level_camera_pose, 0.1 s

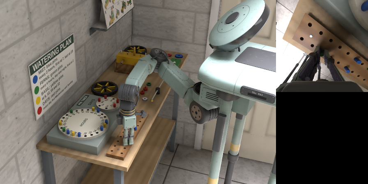R -29 1008 1292, 0 100 0, -29 0 96, 10. Base. Camera 1045, 1 51 86, 100 -2 0
R493752573500600500471500596010 B500500500

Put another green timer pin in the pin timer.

R493751573500600500471500596000
